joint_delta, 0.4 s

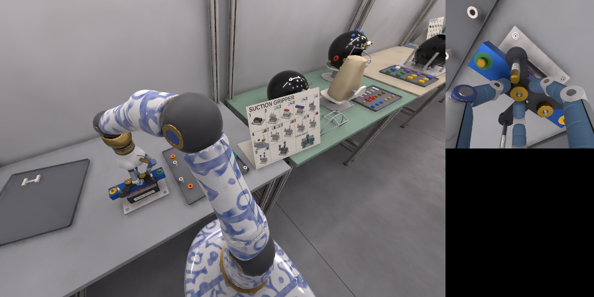R joints -13 23 16 96 -7 62 -69, 478 200 118, 0 0 -100, -18 98 0, 29, tips 0 -22 146, 19 12 146, -20 10 146. Torso joints 512. Base. Head -30 47. Camera 9 111 657, 59 -34 -73, -50 -87 0

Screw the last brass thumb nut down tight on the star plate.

R542508556499474502120493t500504500i496497501m505498501 B500500500
